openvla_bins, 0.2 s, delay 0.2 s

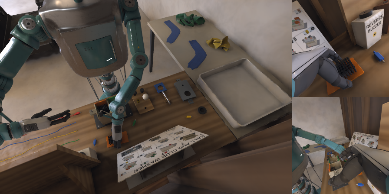R -403 67 624, 19 -38 91, 98 12 -15, 80, tips 15 -1 124, 21 94 125, 4 94 125. L -187 253 820, -25 56 79, -27 -83 49, 76, tips 15 -1 124, 21 -92 125, 4 -92 125. Base. Camera 863, 0 -51 -86

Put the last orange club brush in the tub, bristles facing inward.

128 128 128 128 128 128 213 128 128 128 128 128 128 128 128 128 128 128 128 128 128 128 138 128 120 128 128 137 128 128 136 128 128 128 128
